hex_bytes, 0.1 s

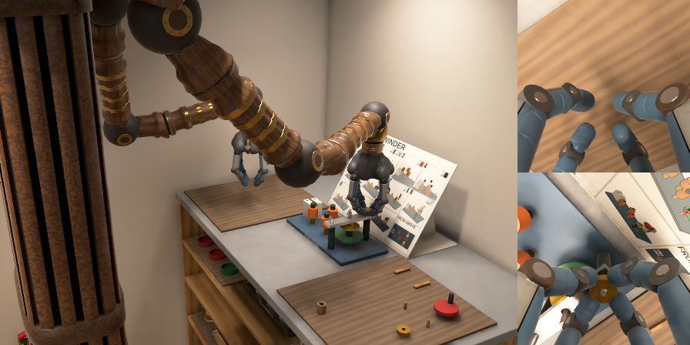R 316 710 1525, -1 100 0, 48 0 -88, 23, tips 0 -22 178, 22 -3 177, 1 21 177, -21 1 177. L -31 719 1786, 0 100 0, -75 0 -66, 33, tips 0 26 178, 27 0 179, 0 -26 178, -27 0 179. Base. Camera 826, 0 36 93, 100 1 0

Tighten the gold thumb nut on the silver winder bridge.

7FE8028058037FD811F49800800800800800800800800800800800800800800800800800800D48800800800800800800800800800800800800800800800
